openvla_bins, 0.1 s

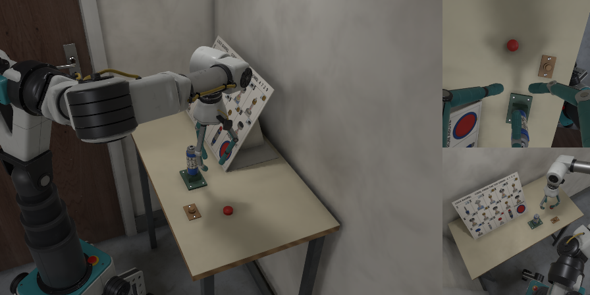R -29 38 1162, -1 79 62, -100 2 -4, 43, tips 0 -28 200, 24 14 199, -24 14 199. Base. Camera 875, 0 -79 -61

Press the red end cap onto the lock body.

136 140 125 128 128 128 63 128 128 128 128 128 128 128 128 128 128 128 128
